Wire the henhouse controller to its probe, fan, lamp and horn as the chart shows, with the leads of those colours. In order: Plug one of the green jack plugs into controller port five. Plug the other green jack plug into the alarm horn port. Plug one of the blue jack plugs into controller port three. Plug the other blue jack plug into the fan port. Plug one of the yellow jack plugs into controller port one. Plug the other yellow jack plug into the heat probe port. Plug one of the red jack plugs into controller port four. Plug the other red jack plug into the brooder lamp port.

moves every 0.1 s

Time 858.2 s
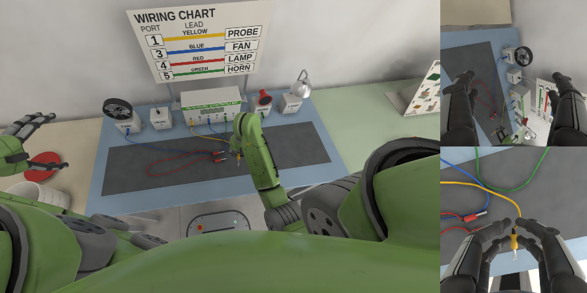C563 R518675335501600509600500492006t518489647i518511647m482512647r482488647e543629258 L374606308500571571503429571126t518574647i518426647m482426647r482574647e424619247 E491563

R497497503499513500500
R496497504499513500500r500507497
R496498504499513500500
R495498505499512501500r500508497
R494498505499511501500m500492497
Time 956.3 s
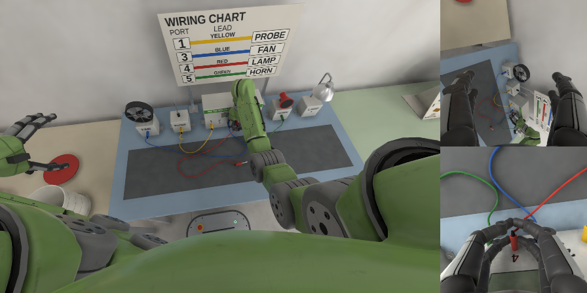C563 R518682374500600500400500496000t518495645i518505645m482511646r482488647e534628298 L374607308500571571503429571126t518574647i518426647m482426647r482574647e424619247 E491563

hold
hold
hold
R500499498t500520488i500470480m500465478r500536478
R500499499t500507494i500487491m500480489r500520489
Rt500491500i500507500m500501498r500500498
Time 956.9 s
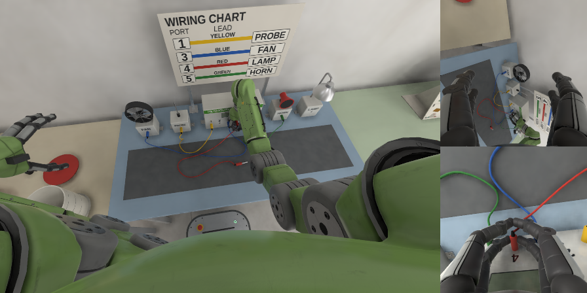C563 R518682373500600500400500495000t518495645i518505645m482512647r482488647e535628298 L374607308500571571503429571126t518574647i518426647m482426647r482574647e424619246 E491563

R500498498t500486502i500515502m500508500r500492500
R501491495m500509500r500491500
R501483490i500511502m500509501r500492500
R501481483t500497500m500503500r500496500
R502485477500501500500r500499500
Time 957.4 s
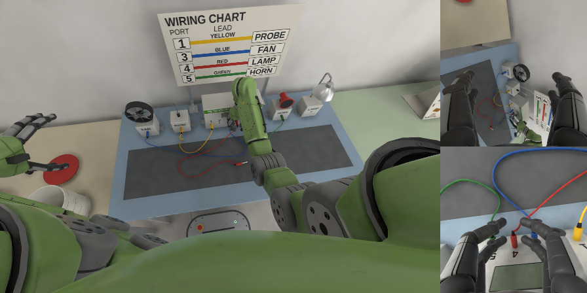C563 R518677370500600501400500496022t518481647i518519647m482521646r482479646e535628295 L374607308500571571503429571126t518574647i518426647m482426647r482574647e424619246 E491563

R502490474500506500500r500501500
R502494474499512500500m500499500
R501497475499515500500
R500499477500517500500
R499501478500518500500
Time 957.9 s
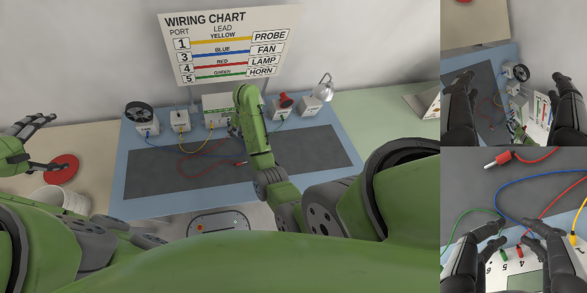C563 R519674357500600501401500516023t518480646i518520647m482520646r482480646e537632284 L374607308500571571503429571126t518574647i518426647m482426647r482574647e424619247 E491563

R499502478499518500500
R499502478499519500500
R498502479499519500500
R498502480499519500500
R498503480499519500500
